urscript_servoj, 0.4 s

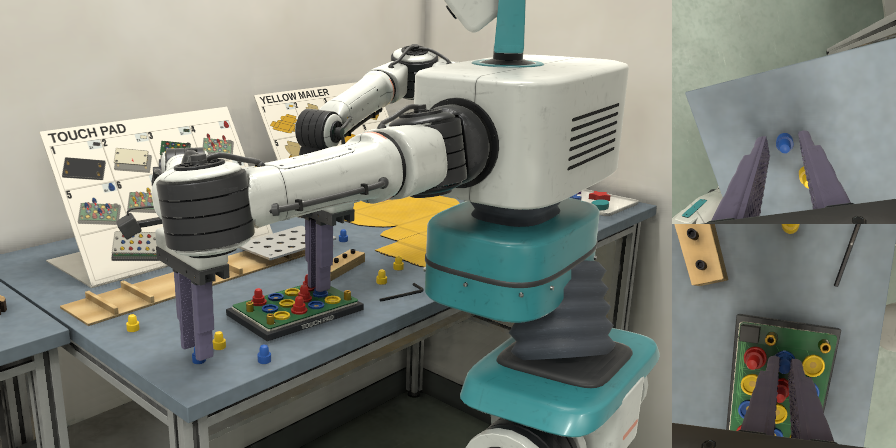R joints 98 -6 -101 93 -83 78 21, 338 105 867, 1 0 -100, -97 23 -1, 12. L joints 79 83 -87 123 84 -84 -63, 347 369 848, 0 0 -100, 97 -23 0, 34. Torso joints 326. Base. Camera -446 1027 1354, 60 -74 -30, -78 -63 0
servoj([1.7023, -0.1054, -1.7668, 1.6198, -1.4544, 1.3559, 0.3608]) # right
rq_move(231) # right
servoj([1.3815, 1.4506, -1.5255, 2.1484, 1.4742, -1.4610, -1.0956]) # left
rq_move(187) # left
set_torso([0.326])
set_base([0.000, 0.000, 0.0000])

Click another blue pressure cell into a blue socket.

servoj([1.7027, -0.1071, -1.7671, 1.6219, -1.4536, 1.3563, 0.3644]) # right
rq_move(255) # right
servoj([1.3777, 1.4535, -1.5273, 2.1483, 1.4712, -1.4562, -1.0980]) # left
set_base([0.000, 0.000, 0.0002])
